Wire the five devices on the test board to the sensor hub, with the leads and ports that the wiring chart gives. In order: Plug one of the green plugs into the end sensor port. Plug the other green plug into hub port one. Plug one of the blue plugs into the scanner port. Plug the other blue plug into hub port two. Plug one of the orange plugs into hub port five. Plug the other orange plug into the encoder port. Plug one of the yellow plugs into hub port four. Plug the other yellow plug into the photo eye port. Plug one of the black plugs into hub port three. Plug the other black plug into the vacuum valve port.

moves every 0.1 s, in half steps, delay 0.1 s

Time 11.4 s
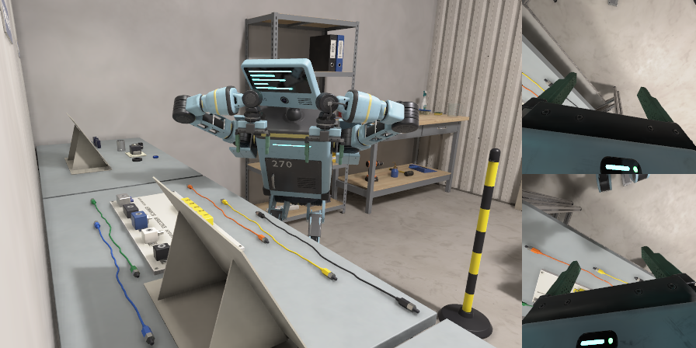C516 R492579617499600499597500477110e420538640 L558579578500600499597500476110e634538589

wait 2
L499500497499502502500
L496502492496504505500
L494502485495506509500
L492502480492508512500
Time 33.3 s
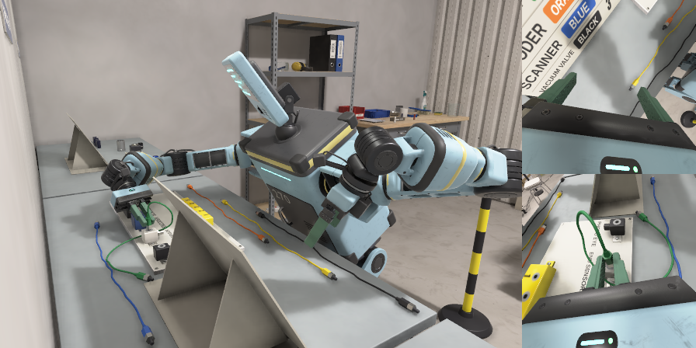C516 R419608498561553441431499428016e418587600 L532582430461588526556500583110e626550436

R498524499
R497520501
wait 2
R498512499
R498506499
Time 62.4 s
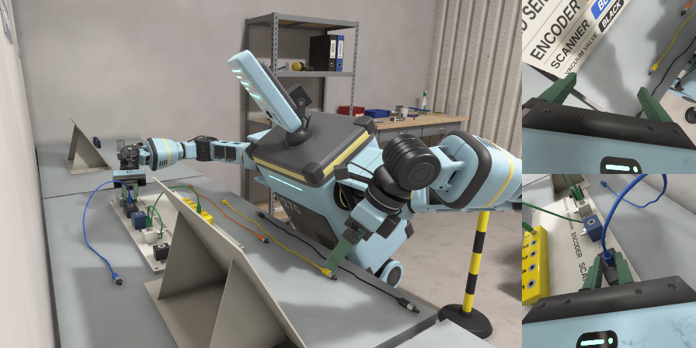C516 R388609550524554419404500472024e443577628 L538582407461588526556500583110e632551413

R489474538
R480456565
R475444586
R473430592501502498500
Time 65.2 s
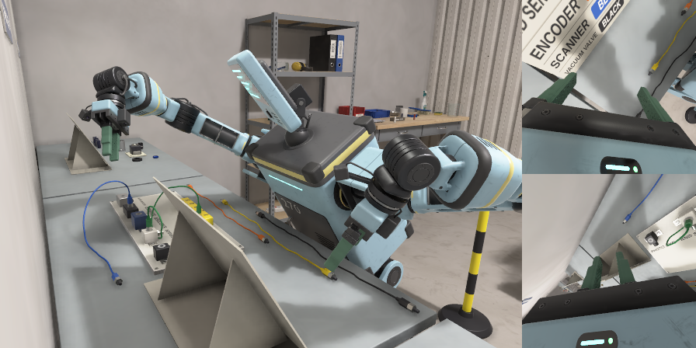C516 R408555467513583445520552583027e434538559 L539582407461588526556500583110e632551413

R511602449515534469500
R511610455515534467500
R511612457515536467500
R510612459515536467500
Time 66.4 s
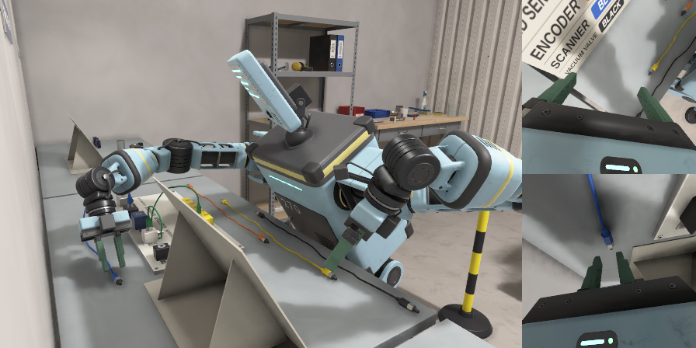C516 R413615446531584455583500557027e433565538 L538582407461588526556500583110e632551413

R499500502500500500500
hold
R498504506500498500500
R497514514500494500500
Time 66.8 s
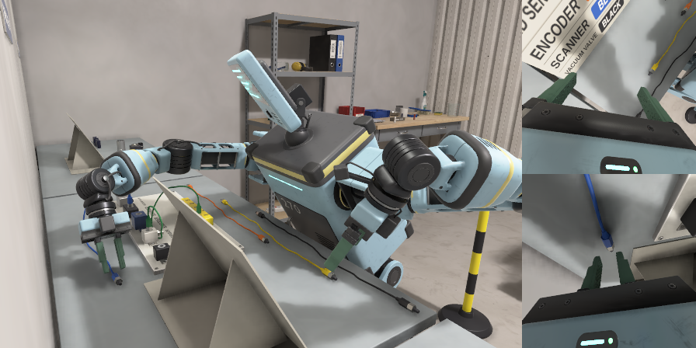C516 R413615446531584455582500557027e432565539 L538582407461588526556500583110e632551413

R498524518500494500500
R499528515500496500500e494506511
R499526508
R499520502500498500500
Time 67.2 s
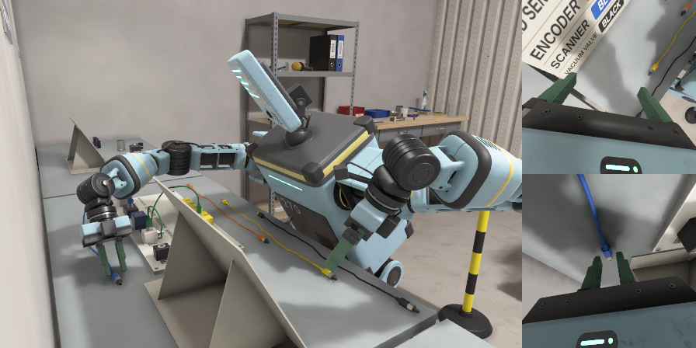C516 R413621449532584456580500560027e431567541 L538582407461588526556500583110e632551413

R499516502
hold
hold
R500502500500500500473
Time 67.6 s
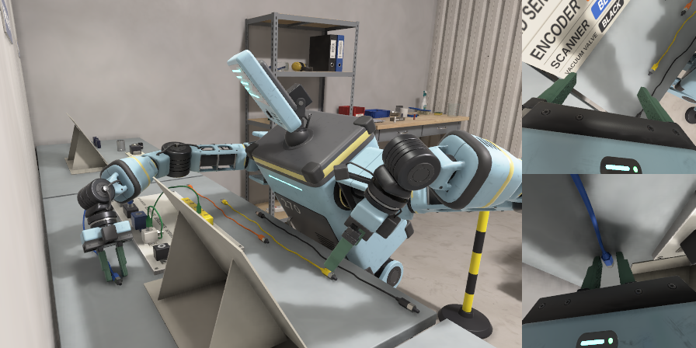C516 R413623449533584456580500560027e431568541 L539582407461588526556500583110e632551413

hold
hold
hold
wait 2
R502470501500498500500
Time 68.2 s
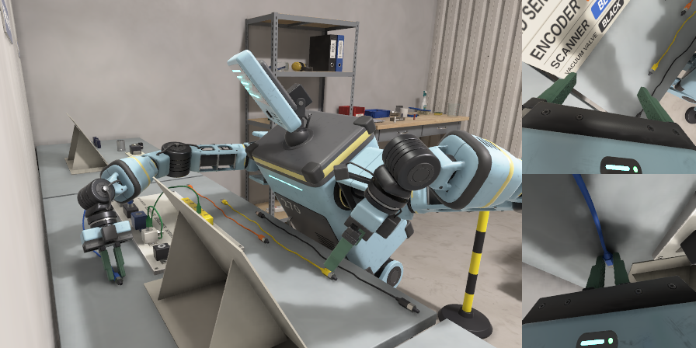C516 R413623449533584456580500560016e431568541 L538582407461588526556500583110e632551413

R501436503499496504500
R503404510493486514500
R507390517488474523500
R507386522486468529500
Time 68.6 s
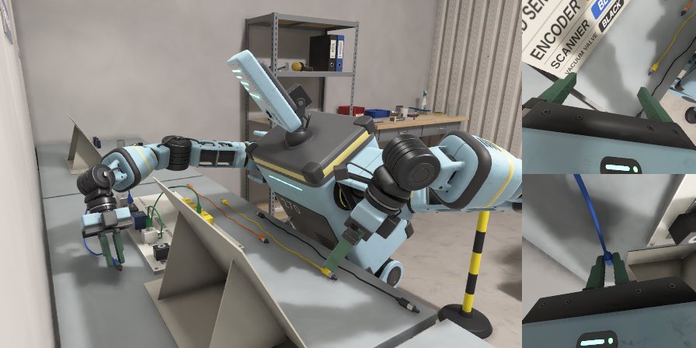C516 R413607451530585456575508566016e431558545 L538582407461588526556500583110e632551413

R507392522485466531500
R507396522483464530500
R507398522483464530500
R507396522483464530500
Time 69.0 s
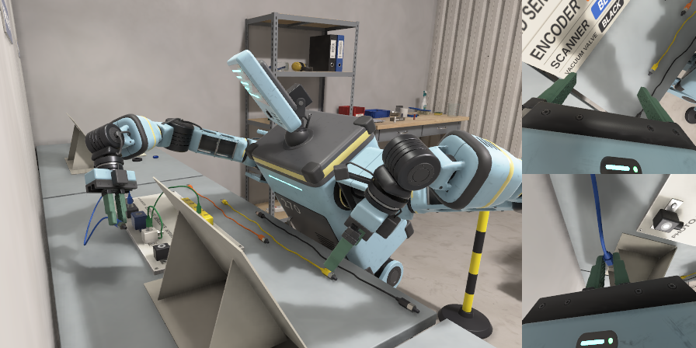C516 R415583456522585452550532580016e431546553 L538582407461588526556500583110e632551413

R507396522485466533500
R509402524485466533500e512456532
R510408531483464530500e512460540
R515424548483464530500e502474556
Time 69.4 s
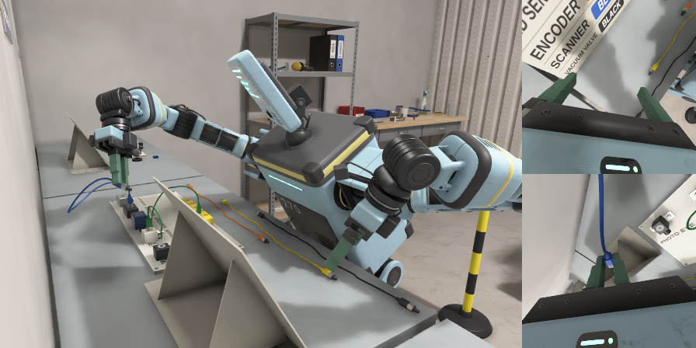C516 R417561461515584447517550585016e434537560 L539582407461588526556500583110e632551413

R520446564483466532500
R525470581483466532500
R531486593483466530500
R534494598485466531500
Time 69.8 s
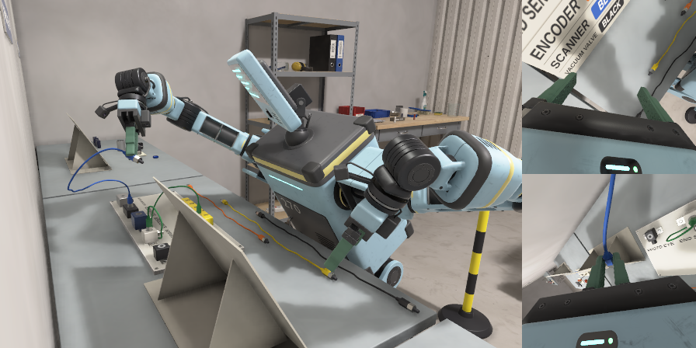C516 R422551476510579440481561577016e432537582 L538582407461588526556500583110e632551413

R536500599485464531500
R536502599485464531500
R533502600485464531500
R533502600485464531500e520556596
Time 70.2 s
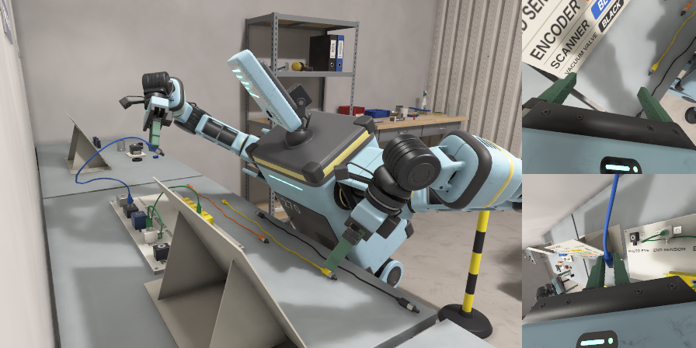C516 R430550498508574433447560560016e435546606 L538582407461588526556500583110e632551414

R534504598484464528500e529554593
R531518589484466528500e539552590
R528536577485466531500
R523556563485464531500
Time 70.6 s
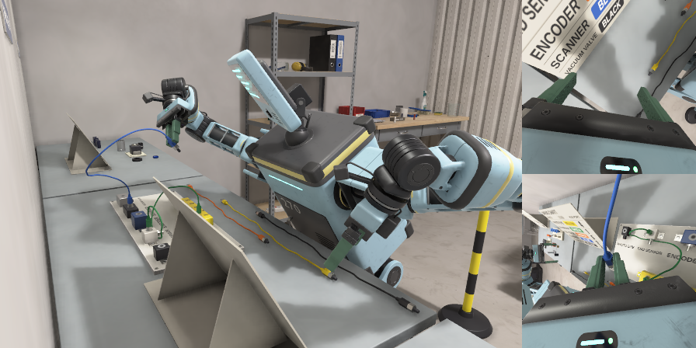C516 R437553518510567426421550535016e443558626 L538582407461588526556500583110e632551413

R517574550485464531500
R512588540483464530500
R510594533483464530500
R510596531485466533500
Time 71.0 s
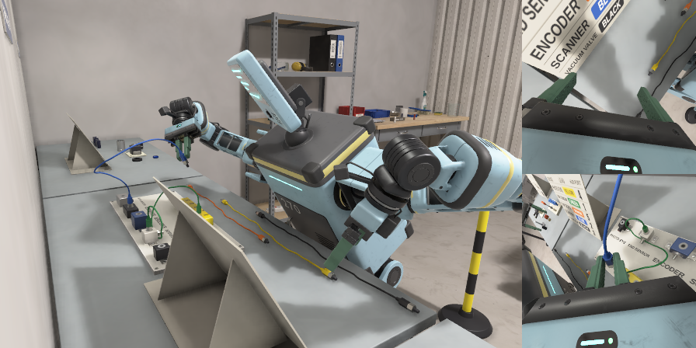C516 R441570529515561422405532506016e455569640 L538582407461588526556500583110e632551413

R511598529485466533500
R509594524486470529500
R504588518488474523500
R501574511492480518500
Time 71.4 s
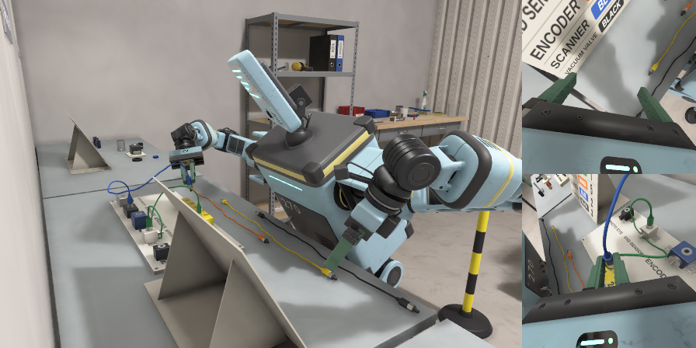C516 R443591535521556420402509480016e466573647 L539582407461588526556500583110e632551413

R501556504495488513500
R500530500497494508500
hold
hold
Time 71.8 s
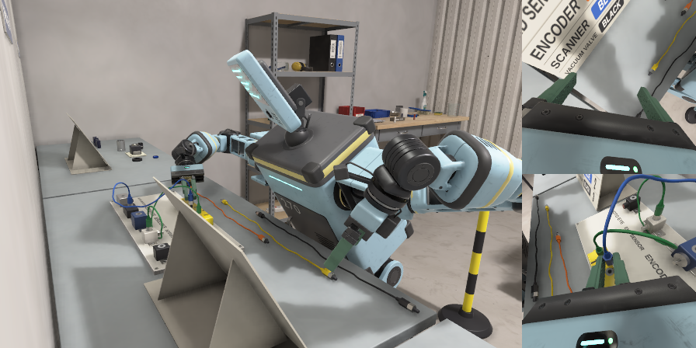C516 R443601536524554420404500472016e467573648 L538582407461588526556500583110e632551413

hold
R500500500
hold
hold
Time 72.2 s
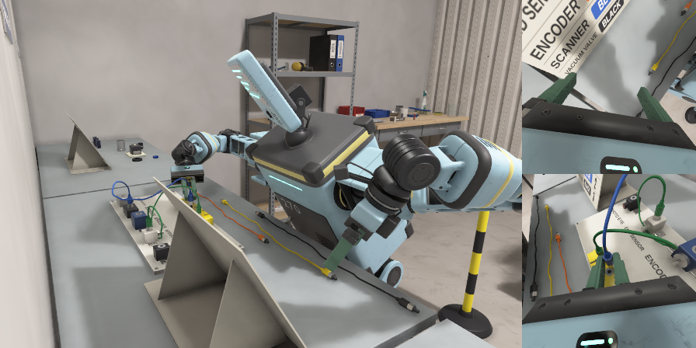C516 R443601536524555420404500472016e467573648 L538582407461588526556500583110e632551413

R507506504502500501500
R514512509503500503500
R511514506503500503500
R505514504
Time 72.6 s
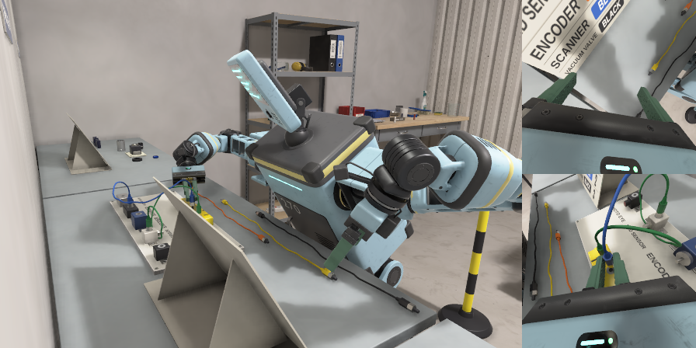C516 R445603537523556420404499472016e468573649 L538582407461588526556500583110e632551413

R502510501
hold
R500500500
hold
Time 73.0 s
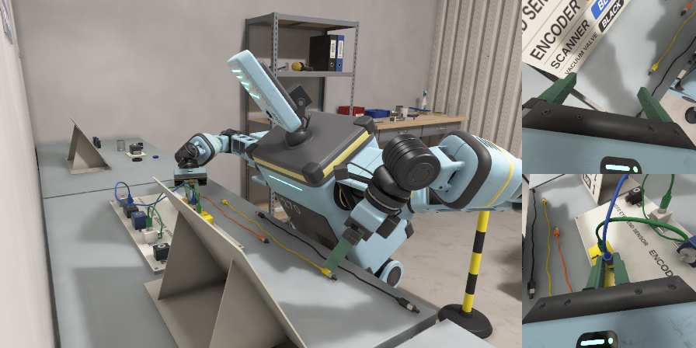C516 R446604537523557421404499472016e468573649 L538582407461588526556500583110e632551413

hold
R500502500
R499506502
R499508502
R500508500
R500508500
